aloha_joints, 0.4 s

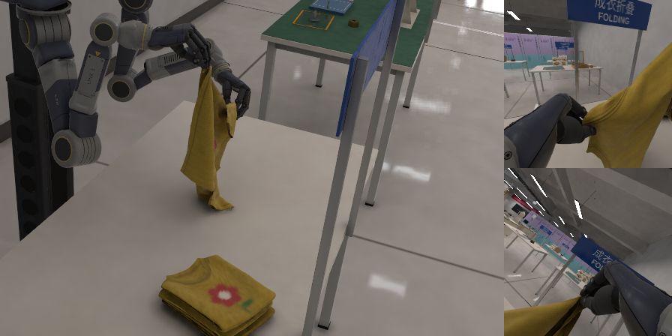R joints 30 41 -22 133 38 -81 6, 479 -132 468, 66 30 -69, 62 29 73, 0, tips 13 39 125, 21 50 125, 4 49 126, -12 47 122, -28 49 109. L joints 24 -3 -7 118 49 -69 -4, 456 133 217, 23 -66 -72, -96 -3 -28, 0, tips 17 -41 126, 23 -54 127, 3 -46 125, -13 -47 122, -27 -49 109. Torso joints 655. Base. Camera 1116 -1482 1051, -29 82 -50, 91 39 11
[0.423, -0.045, -0.125, 2.061, 0.853, -1.212, -0.072, 0.00, 0.017, -0.041, 0.126, 0.023, -0.054, 0.127, 0.003, -0.046, 0.125, -0.013, -0.047, 0.122, -0.027, -0.049, 0.109, 0.517, 0.722, -0.389, 2.315, 0.659, -1.413, 0.108, 0.00, 0.013, 0.039, 0.125, 0.021, 0.050, 0.125, 0.004, 0.049, 0.126, -0.012, 0.047, 0.122, -0.028, 0.049, 0.109, 0.655, 0.000, 0.000, 0.000]

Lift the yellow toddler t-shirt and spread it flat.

[0.448, 0.042, -0.092, 2.156, 0.808, -1.289, -0.113, 0.00, 0.019, -0.076, 0.108, 0.019, -0.033, 0.117, 0.005, -0.039, 0.120, -0.012, -0.047, 0.122, -0.027, -0.049, 0.109, 0.549, 0.677, -0.384, 2.321, 0.675, -1.406, 0.067, 0.00, 0.019, 0.073, 0.108, 0.019, 0.030, 0.116, 0.005, 0.038, 0.120, -0.012, 0.046, 0.122, -0.028, 0.050, 0.109, 0.655, 0.000, 0.000, 0.000]
